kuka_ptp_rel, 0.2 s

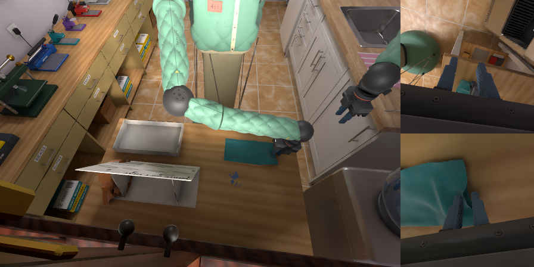R joints 70 -6 -104 82 72 -86 95, 590 308 20, 0 -18 -98, 4 98 -17, 16. L joints 25 92 -40 129 82 -77 -49, 507 515 228, 0 0 -100, 100 3 0, 33. Torso joints 820. Base. Camera 1025 19 868, -52 -10 -85, -11 99 -5

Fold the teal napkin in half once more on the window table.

R: PTP_REL {A1 -0.27, A2 -0.10, A3 0.64, A4 0.03, A5 -0.49, A6 1.05, A7 0.00}
R: GRIP(22.1)
